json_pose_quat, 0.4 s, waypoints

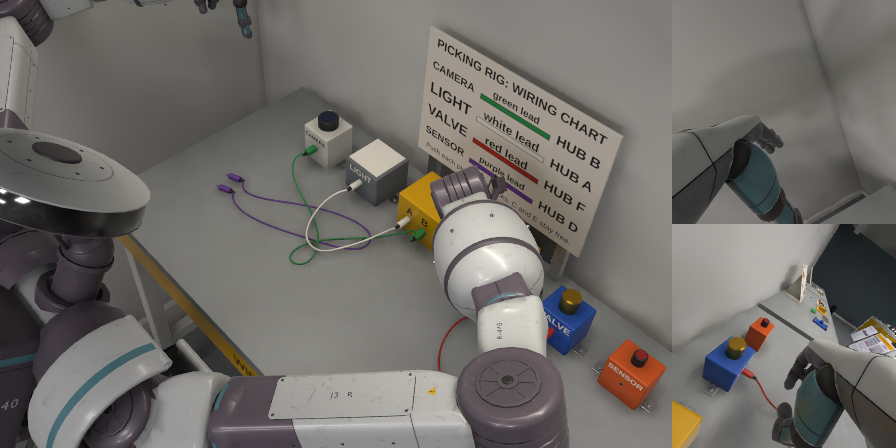R 693 -360 124, 1 0 -100, -1 -100 0, 12, tips 23 35 133, 26 81 136, 9 54 90. L 756 516 277, 1 0 -100, 0 -100 0, 119, tips 22 14 152, 30 -130 154, 6 -130 154. Base. Camera -36 -740 1209, 45 50 -74, 75 -66 0
{"right": {"position": [0.693, -0.360, 0.124], "rotation": [0.002, -1.000, 0.006, -0.005], "gripper": 0.012, "thumb": [0.023, 0.035, 0.133], "index": [0.026, 0.081, 0.136], "middle": [0.009, 0.054, 0.090]}, "left": {"position": [0.756, 0.516, 0.277], "rotation": [0.000, 1.000, -0.001, 0.006], "gripper": 0.119, "thumb": [0.022, 0.014, 0.152], "index": [0.030, -0.130, 0.154], "middle": [0.006, -0.130, 0.154]}, "base": [0.000, 0.000, 0.000]}

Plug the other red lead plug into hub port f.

{"right": {"position": [0.707, -0.282, 0.126], "rotation": [0.000, -0.997, -0.082, 0.002], "thumb": [0.024, 0.035, 0.133], "middle": [0.009, 0.054, 0.093]}, "left": {"position": [0.757, 0.516, 0.276]}}
